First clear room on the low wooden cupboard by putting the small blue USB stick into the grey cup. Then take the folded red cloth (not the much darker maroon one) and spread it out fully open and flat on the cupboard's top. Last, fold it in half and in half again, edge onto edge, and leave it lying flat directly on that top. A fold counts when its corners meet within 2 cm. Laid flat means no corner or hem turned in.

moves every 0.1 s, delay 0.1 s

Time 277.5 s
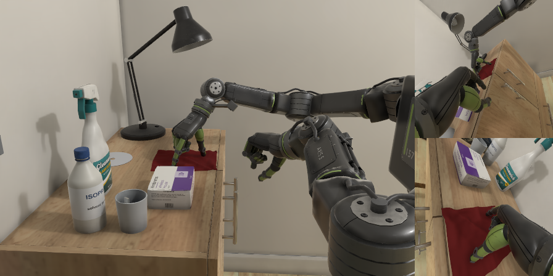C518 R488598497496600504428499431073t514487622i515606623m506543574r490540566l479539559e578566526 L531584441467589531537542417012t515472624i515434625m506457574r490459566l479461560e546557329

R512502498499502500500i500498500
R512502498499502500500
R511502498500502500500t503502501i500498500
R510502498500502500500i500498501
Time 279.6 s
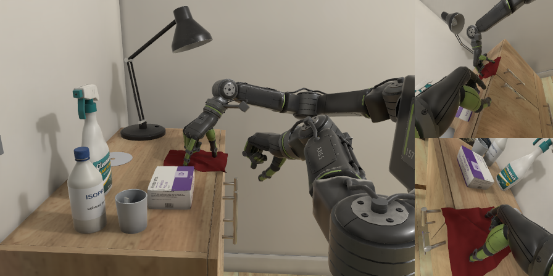C518 R496598496495600503425498434069t516487623i515600625m506543574r490540566l479539559e585567531 L531584441467589531537542417012t515472624i515434625m506457574r490459566l479461560e546557329

hold
hold
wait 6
Rt500502500
hold
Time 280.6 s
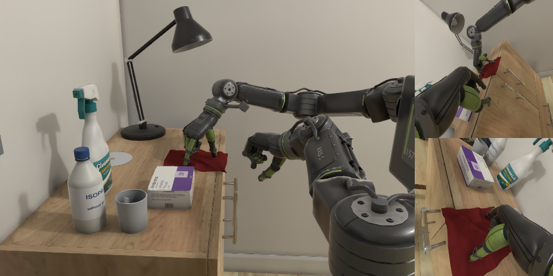C518 R496598496495600503424498435069t516488623i515600625m506543574r490540566l479539559e585567531 L531584441467589531537542417012t515472624i515434625m506457574r490459566l479461560e546557329

hold
Rt500502501
hold
hold
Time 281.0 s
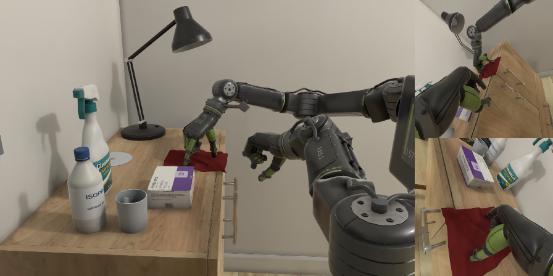C518 R496598496495600503424498435069t515488623i515599625m506543574r490540566l479539559e585567531 L531584441467589531537542417012t515472624i515434625m506457574r490459566l479461560e546557329

Rt500501500
hold
R502498500 L498498504500497498500t500512500i500488500
R502490501 L493497512501492494500t500524500i500476500
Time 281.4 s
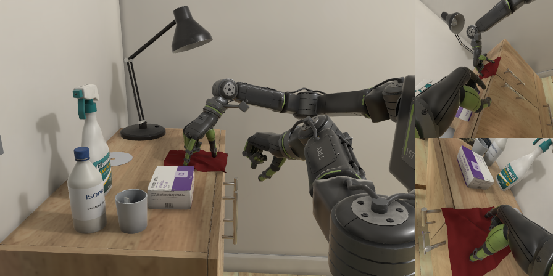C518 R496598496495600503424499435068t515488623i515599625m506543574r490540566l479539559e585567531 L531584441468589531537542417012t515473624i515434625m506457574r490459566l479461560e546557329

R501485503500502499500 L488496518501488491500t500529500i500471500
R500486505498506499500t500499500i500505499 L487496519501487490500
R500491507497509499500t500507502i499499500 L488495519501487489500
R500494508496512499500t500515503i499490502m500500498r500501499l500500499 L488495519501487489500
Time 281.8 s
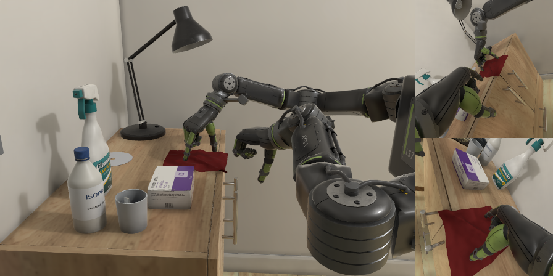C518 R496593498497600502421498439068t515489623i516601625m506543574r490540566l479539559e585565531 L526583448476593527556536426057t515502625i515404626m506457574r490459566l479461560e543557340

R500496508496513498500t500507502i500496501m500500499r500501500l501500500 L487495519501487490500
R500497509496513498500t500515502i500488502m500500498r500500498l501500499 L487496519501487490500
R500497510496512499500t500523501i501479501m500500497r500500497l501500497 L487496518501487490500e498493528
R501496510496512499500t501527500i501473500 L487497518501487490500
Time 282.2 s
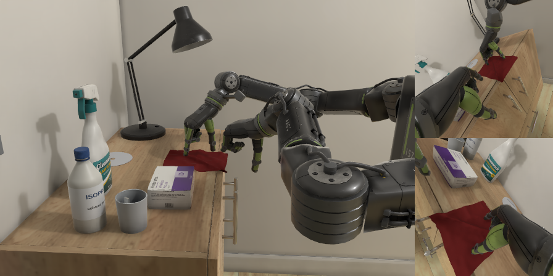C518 R495592502499600496410497455047t515504627i515589628m506544572r490540565l479539558e587565532 L520582457487596525575526439059t515504624i515403625m506457574r490459566l479461560e541556353

R501496510496513498500t501519499m500500497r500500497 L487498518501486490500
R500496510496513498500t500490497i499509497m500500502r500500502l500500502 L486500518502486490500
R500497510496512498500t499474498i499527498m500500502r500500502l500500502 L482503520503486491500e503495529
R501497510496512499500t499473498i499528498 L477507523503486493500e505489530
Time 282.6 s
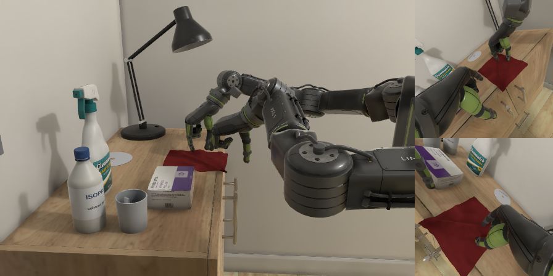C518 R495591507501599489404498474025t516519626i516574627m506543571r490540563l479539557e589564534 L514582466497597525589514457059t515504624i515403625m506457574r490459566l479461560e541554365

R501498509496513499500i500516499m500500503r500500502l500500502 L474509525504486494500e506484533
R501498507496513499500 L472511525505485494500e508484535
R501502508497512498500t500498500 L472513522505485495500e510493535
R500500511497512499500 L475510519505487496500e512500536
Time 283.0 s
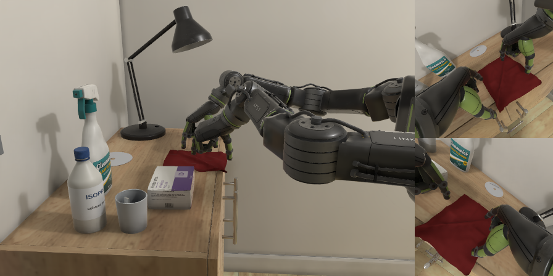C518 R495591511500598483400499493058t515497624i515597625m506543574r490540566l479539559e591564535 L502587477501595531597506478059t515504624i515403625m506457574r490459566l479461560e544549379

R502506510497512499500 L480514513503491496500
R502510508497512500500 L484516506501496498500
R502508505498509500500 L490513501
R501503501499504500500 L497506499501500500500
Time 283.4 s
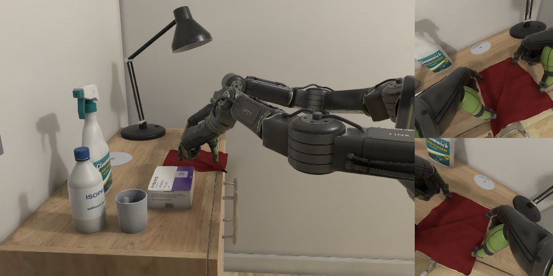C518 R496595515498598478401500511059t515497624i515597625m506543574r490540566l479539559e594564536 L494593482503594534599501489059t515504624i515403625m506457574r490459566l479461560e548550391

hold
R501499499
hold
R500501499 L500502499
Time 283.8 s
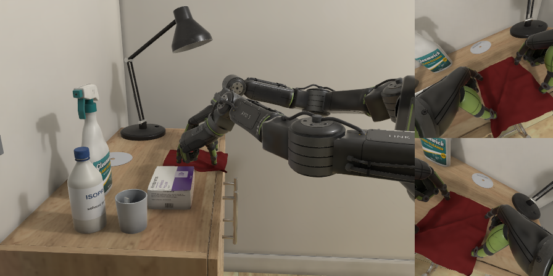C518 R496595515497597477401500512059t515497624i515597625m506543574r490540566l479539559e595565536 L493594482503594534599501489059t515504624i515403625m506457574r490459566l479461560e549551392

R498506499501500501500 L500509498
R498507499 L500510498499500500500
L500505498
R500499500
